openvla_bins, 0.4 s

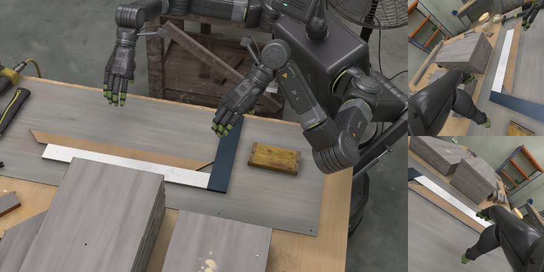R -235 -134 1906, -6 76 65, -21 63 -75, 96, tips 15 -12 123, 21 102 125, 4 106 125, -13 106 121, -28 104 102. L 80 -45 1704, -2 66 75, 84 -40 37, 96, tips 15 12 123, 21 -106 124, 4 -106 125, -13 -107 122, -28 -104 102. Camera 2299, 2 -66 -75

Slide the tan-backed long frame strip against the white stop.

128 126 128 129 128 128 255 129 127 128 128 128 128 128 128 128 128 128 128 128 128 128 128 128 128 128 128 128 255 128 128 128 128 128 128 128 128 128 128 128 128 128 128 128
